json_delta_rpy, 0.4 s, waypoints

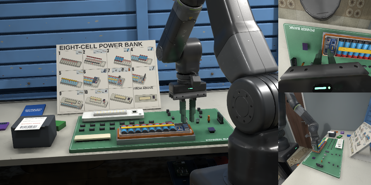R 479 -6 65, 0 1 -100, 3 100 1, 18. Camera -613 470 476, 93 -27 -26, -29 -96 -4

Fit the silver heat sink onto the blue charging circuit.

{"arm": {"position": {"x": 36.7, "y": -32.6, "z": 1.7}, "rotation": {"roll": -0.2, "pitch": -0.1, "yaw": 35.9}}}
